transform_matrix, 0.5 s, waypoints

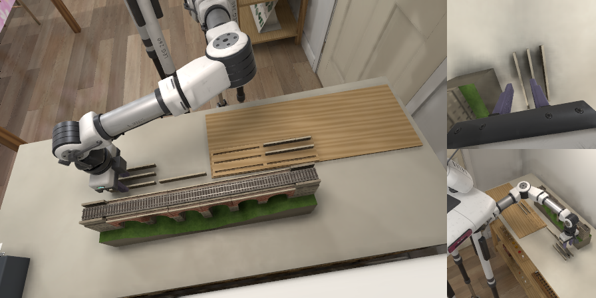R 533 -470 54, 0 0 -100, -92 40 0, 35. Base. Camera 932 -302 670, -46 16 -87, 52 85 -12
matrix: -0.401 -0.916 0.003 0.533 -0.916 0.401 -0.002 -0.470 0.001 -0.003 -1.000 0.054; gripper: 0.035
base: 0.000 0.000 0.000

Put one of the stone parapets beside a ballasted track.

matrix: -0.409 -0.913 0.002 0.534 -0.913 0.409 -0.005 -0.471 0.003 -0.004 -1.000 0.047
